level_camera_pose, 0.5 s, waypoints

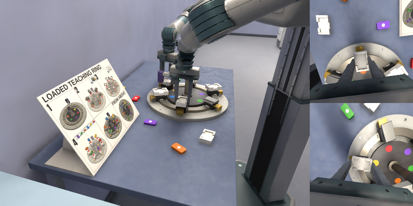R 78 470 1187, 0 100 0, 69 0 -73, 73. L 136 472 933, -1 100 0, -96 -1 29, 47. Base. Camera 546, 1 46 89, 100 -1 0
R519617547500600500569500427073 L534618483499600500404499529047 B500500500

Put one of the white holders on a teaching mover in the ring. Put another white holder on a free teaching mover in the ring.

R519618547500600500569500427092 L534618483500600500404500529062
